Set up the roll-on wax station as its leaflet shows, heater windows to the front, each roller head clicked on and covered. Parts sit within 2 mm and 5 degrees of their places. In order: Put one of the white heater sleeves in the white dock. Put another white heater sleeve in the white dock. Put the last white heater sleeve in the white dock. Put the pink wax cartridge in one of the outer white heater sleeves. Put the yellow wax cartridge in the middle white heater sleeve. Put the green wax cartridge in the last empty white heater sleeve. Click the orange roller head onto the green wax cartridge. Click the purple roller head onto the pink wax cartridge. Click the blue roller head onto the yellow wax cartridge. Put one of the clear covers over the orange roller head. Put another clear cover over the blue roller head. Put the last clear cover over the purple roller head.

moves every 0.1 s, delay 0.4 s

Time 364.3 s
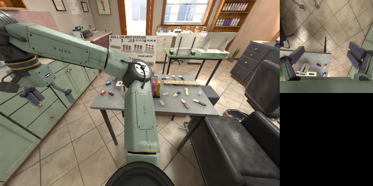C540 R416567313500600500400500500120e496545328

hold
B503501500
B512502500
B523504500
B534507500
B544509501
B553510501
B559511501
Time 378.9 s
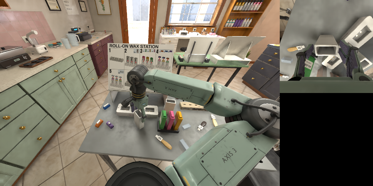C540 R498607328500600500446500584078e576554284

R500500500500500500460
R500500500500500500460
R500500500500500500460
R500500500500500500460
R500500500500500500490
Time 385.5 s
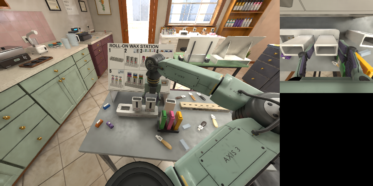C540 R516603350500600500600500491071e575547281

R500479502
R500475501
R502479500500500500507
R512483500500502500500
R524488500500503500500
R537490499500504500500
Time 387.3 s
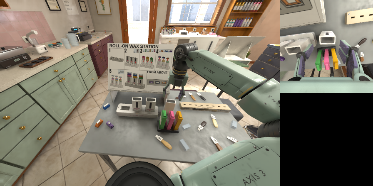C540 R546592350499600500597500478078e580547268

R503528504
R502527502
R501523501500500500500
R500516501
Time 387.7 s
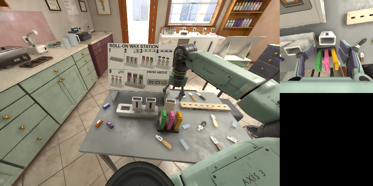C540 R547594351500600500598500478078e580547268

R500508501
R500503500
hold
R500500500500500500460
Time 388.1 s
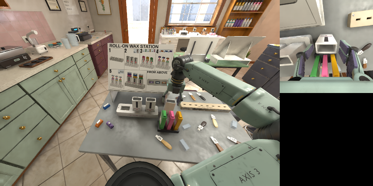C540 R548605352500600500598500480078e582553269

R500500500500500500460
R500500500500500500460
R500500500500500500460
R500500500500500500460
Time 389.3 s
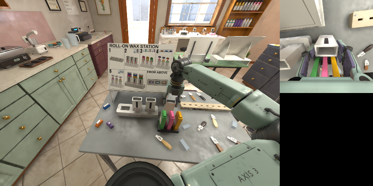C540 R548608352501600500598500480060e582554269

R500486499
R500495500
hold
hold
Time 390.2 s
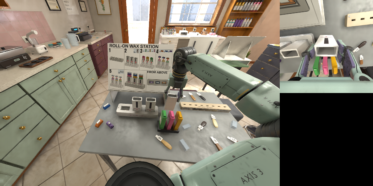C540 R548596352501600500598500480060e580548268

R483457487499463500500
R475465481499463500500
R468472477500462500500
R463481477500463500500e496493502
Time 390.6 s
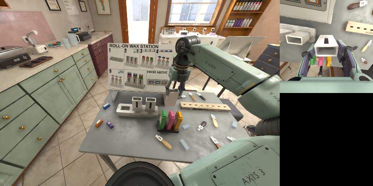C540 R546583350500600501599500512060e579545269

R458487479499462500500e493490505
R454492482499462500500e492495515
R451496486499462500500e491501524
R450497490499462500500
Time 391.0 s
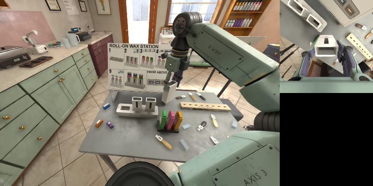C540 R536567343500600501578499563060e577542270

R450497493499463501500
R451497498500463501500
R451498503500463500500
R450499509500463500500e469497539
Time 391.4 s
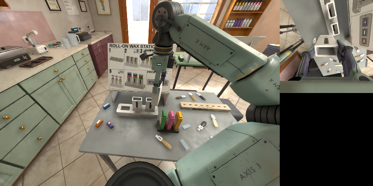C540 R517563335501600501531499595060e573540276

R451500516500462501500e467491532
R459503525500462501500e468498532
R469509532500463500500e471508532
R478522534500464500500e480510523
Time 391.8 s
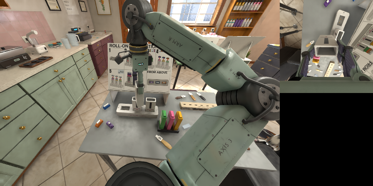C540 R495562334501600500475500597060e565541293

R486534531501463501500e490516517
R494539522501465501500e501516508
R499542514501467501500e506519505
R502537507501478500500
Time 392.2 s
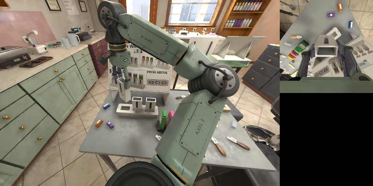C540 R477564344501600499426501567060e550541308

R502530503500488500500
R501520501500495500500
R500511500
R501505500
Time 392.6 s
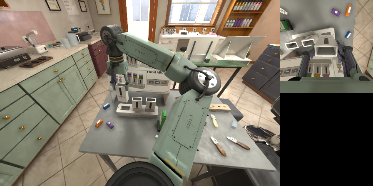C540 R473580354500600500402500520060e548547313

R501503499
hold
R500500500
R500501500
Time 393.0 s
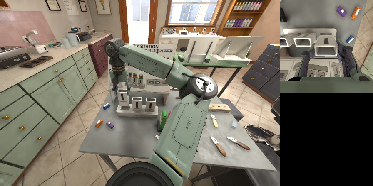C540 R473589354500600500400500509060e550553314

hold
hold
hold
R499500500
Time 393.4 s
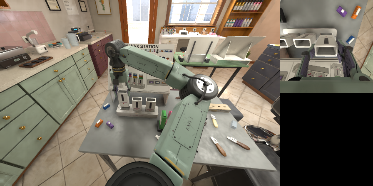C540 R473590354500600500400500509060e550554314

hold
hold
hold
R500508499e503495496
R500516499e504492494
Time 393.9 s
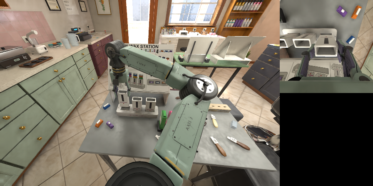C540 R473591354500600500400500509060e550554314

R500517500e504497496
R500515500e503503499
R500515500
R500514499
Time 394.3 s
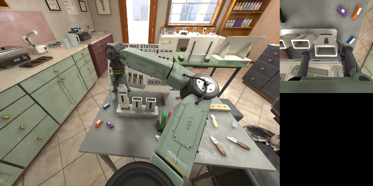C540 R473593354500600500400500509060e551553313

R499514499
R499510500
R500505500
hold
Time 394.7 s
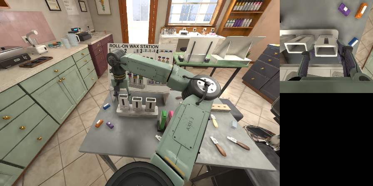C540 R473600354500600500400500509060e552553313

hold
R499503500500500500514
R499503500500500500511
hold
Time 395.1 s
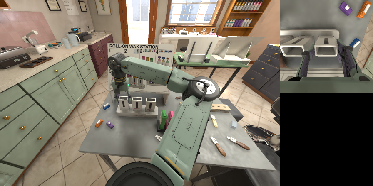C540 R473603354500600500400500509060e552555313

hold
hold
hold
R500489500
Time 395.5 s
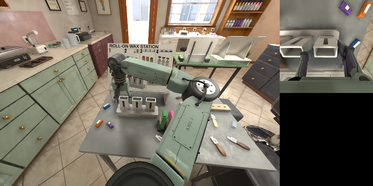C540 R473604354500600500400500509069e553555313

R501478500
R501474500
R503476499500502500503
R514481494500509500500
R527484488501519500497
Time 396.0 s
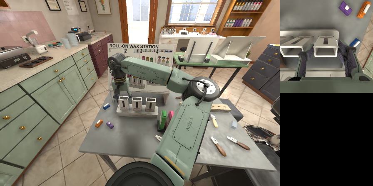C540 R473602354500600500400500509071e552555313

R539484482502527499500
R546485479503531499500
R550486478503534498500
R551486478502535498500
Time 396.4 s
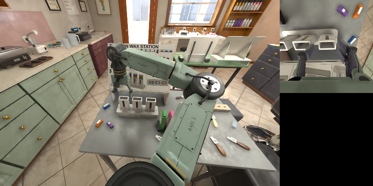C540 R476592353500600501401500515074e553550310

R552487479501535498500e522484448
R551489480501534498500
R552494480501534497500
R552499478500534496500e517507461
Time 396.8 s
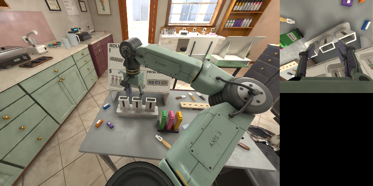C540 R495586344503600505418499557069e567544293

R548503478500532497500e515512466
R543506479500529497500e511506465
R534507482499523497500e505499470
R526509486499518498500
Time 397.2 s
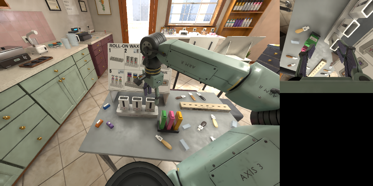C540 R517581335508600505457499590069e575539270

R515509492500510499500
R507507496
hold
hold
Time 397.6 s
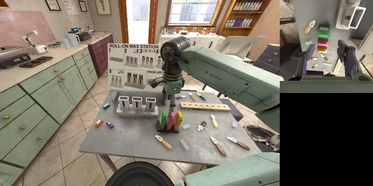C540 R536583326513599500499500600069e580542255

hold
R502511499
R504522497499501500500
R503527498
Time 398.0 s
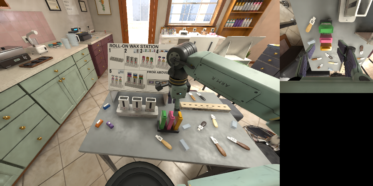C540 R540586324514599499508500600069e581543251

R501527499
R500522499
R500515500
R500508500
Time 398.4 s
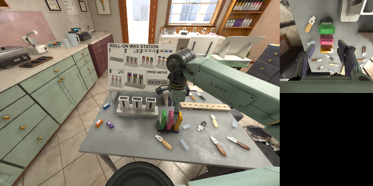C540 R541592323514599498509501600069e582546250

hold
hold
R500499500501500500460
R500500500500500500460
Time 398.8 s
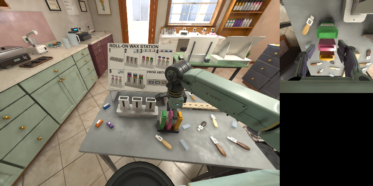C540 R541601323514599498509501600069e584550250

R500500500500500500460
R499500500500500500460
R500500500500500500460
R500500500500500500460
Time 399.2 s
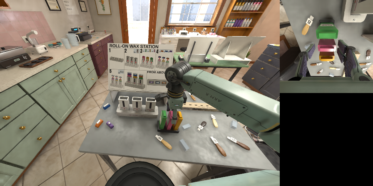C540 R541601323514599499509500600066e584550250

R500500500500500500490
R500500500500500500490
R500498500500500500490
R500488500
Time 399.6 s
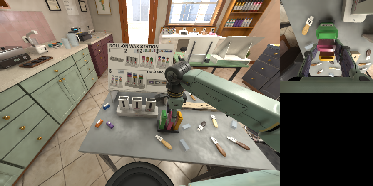C540 R541601323514599499509500600050e584550250

R500476499
R500472499
R501475500
R501485501
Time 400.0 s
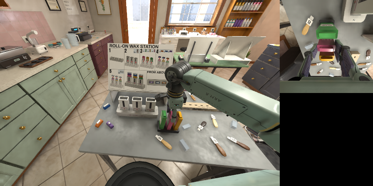C540 R541600323514599499509500600049e584550250

R500494501
hold
hold
R499498487
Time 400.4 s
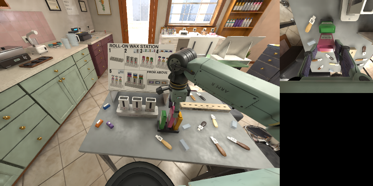C540 R542589323514599499509500600049e582546249

R497495472500499500500
R493491459500496500500
R488487453499491500500e499501464
R480484452499482500500e493493461
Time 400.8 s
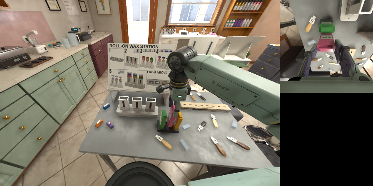C540 R541589323514599499509500600049e582545250

R473482459499475500500e494494475
R464479474499472500500e497494502
R458477490498471500500e499488526
R454478504498471500500e499488552
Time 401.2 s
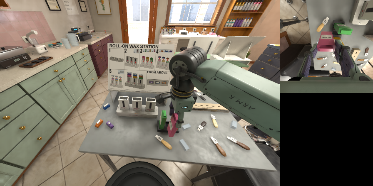C540 R537584304514599501498499600049e582546236

R452478515499470501500e498495576
R455481524499471501500e492495577
R456483531500470501500e481489569
R460485536500471500500e478489559
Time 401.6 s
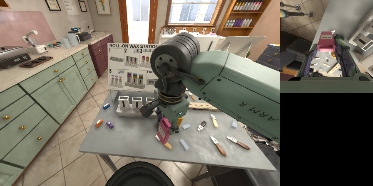C540 R521575295514599506457500590049e580542235

R462486539500471500500e476493555
R465488544501470501500e475499552
R468491546501471501500e475504548
R471494547501473501500e474506544
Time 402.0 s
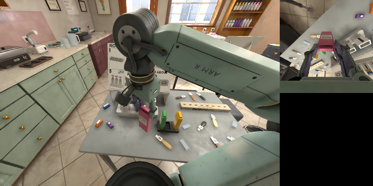C540 R502567306510599510423501564049e576538266

R472495549501477500500
R475496549501486500500
R477497549
R481499543
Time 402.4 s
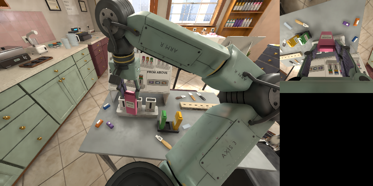C540 R487562325504599512403501525049e565537288

R486501535
R492501522
R496501512
R499501505
